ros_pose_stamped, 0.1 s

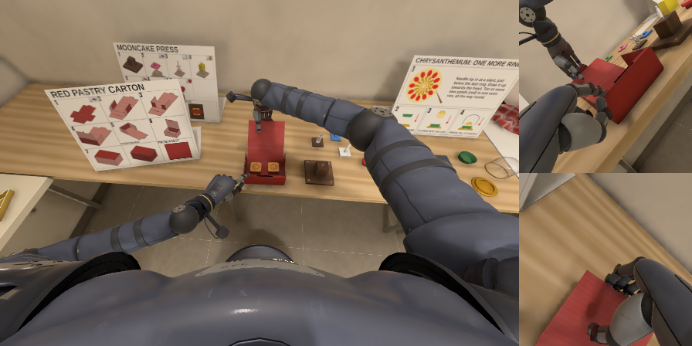R 654 3 75, -16 0 -99, 99 -4 -16, 47, tips 15 16 124, 21 78 125, 4 78 125, -12 79 122, -27 82 109. L 375 85 38, 36 -24 -90, -76 48 -44, 0, tips 32 -78 95, 29 -115 120, 5 -40 64, -10 -38 59, -22 -38 55. Base. Camera 116 0 614, 50 0 -87, 0 -100 0
right_pose: {position: {x: 0.6537, y: 0.0031, z: 0.0753}, orientation: {x: -0.719, y: -0.690, z: 0.058, w: 0.057}}
right_gripper: {position: 0.0469}
right_thumb: {thumb_x: 0.0153, thumb_y: 0.0162, thumb_z: 0.1243}
right_index: {index_x: 0.0205, index_y: 0.0782, index_z: 0.1251}
right_middle: {middle_x: 0.0038, middle_y: 0.0779, middle_z: 0.1250}
right_ring: {ring_x: -0.0125, ring_y: 0.0787, ring_z: 0.1219}
right_little: {little_x: -0.0272, little_y: 0.0818, little_z: 0.1088}
left_pose: {position: {x: 0.3751, y: 0.0853, z: 0.0380}, orientation: {x: -0.468, y: 0.855, z: -0.197, w: 0.105}}
left_gripper: {position: 0.0000}
left_thumb: {thumb_x: 0.0324, thumb_y: -0.0784, thumb_z: 0.0947}
left_index: {index_x: 0.0286, index_y: -0.1146, index_z: 0.1196}
left_middle: {middle_x: 0.0054, middle_y: -0.0402, middle_z: 0.0638}
left_ring: {ring_x: -0.0102, ring_y: -0.0381, ring_z: 0.0588}
left_little: {little_x: -0.0222, little_y: -0.0375, little_z: 0.0548}
base: {forward: 0.0000, left: 0.0000, turn_left: 0.000}

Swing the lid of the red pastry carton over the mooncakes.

right_pose: {position: {x: 0.6274, y: 0.0051, z: 0.1144}, orientation: {x: -0.718, y: -0.688, z: 0.072, w: 0.075}}
right_gripper: {position: 0.0464}
right_thumb: {thumb_x: 0.0154, thumb_y: 0.0165, thumb_z: 0.1244}
right_index: {index_x: 0.0205, index_y: 0.0771, index_z: 0.1250}
right_middle: {middle_x: 0.0038, middle_y: 0.0786, middle_z: 0.1250}
right_ring: {ring_x: -0.0125, ring_y: 0.0781, ring_z: 0.1219}
right_little: {little_x: -0.0272, little_y: 0.0806, little_z: 0.1090}
left_pose: {position: {x: 0.3754, y: 0.0860, z: 0.0322}, orientation: {x: -0.469, y: 0.856, z: -0.189, w: 0.103}}
left_thumb: {thumb_x: 0.0323, thumb_y: -0.0784, thumb_z: 0.0947}
left_index: {index_x: 0.0288, index_y: -0.1101, index_z: 0.1215}
left_middle: {middle_x: 0.0055, middle_y: -0.0403, middle_z: 0.0645}
left_ring: {ring_x: -0.0099, ring_y: -0.0380, ring_z: 0.0592}
left_little: {little_x: -0.0218, little_y: -0.0371, little_z: 0.0546}
base: {forward: 0.0001, left: 0.0000, turn_left: -0.001}
